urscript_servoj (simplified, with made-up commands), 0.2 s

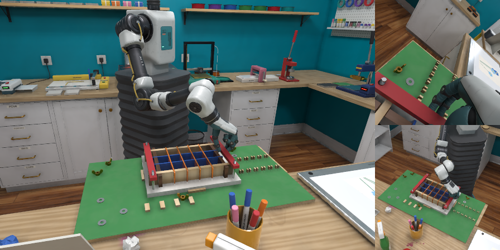R joints 26 14 88 40 -87 -46, 539 -239 91, 2 -1 -100, 65 76 1, 17, tips 15 30 124, 24 62 125, 7 62 125, -10 42 56, -22 41 51. Torso joints 462. Base. Camera 888 -972 522, -53 75 -39, 81 58 2
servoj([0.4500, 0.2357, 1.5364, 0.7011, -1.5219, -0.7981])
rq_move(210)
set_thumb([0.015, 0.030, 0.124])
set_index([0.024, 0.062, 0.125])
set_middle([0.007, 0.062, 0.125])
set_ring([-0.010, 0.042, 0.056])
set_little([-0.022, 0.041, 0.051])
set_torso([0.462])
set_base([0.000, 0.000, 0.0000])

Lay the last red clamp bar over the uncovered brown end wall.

servoj([0.4467, 0.2332, 1.5266, 0.6987, -1.5113, -0.8056])
rq_move(249)
set_thumb([0.017, 0.047, 0.119])
set_index([0.023, 0.053, 0.122])
set_middle([0.006, 0.054, 0.121])
set_ring([-0.011, 0.042, 0.056])
set_little([-0.021, 0.041, 0.051])
set_base([0.000, 0.000, 0.0006])
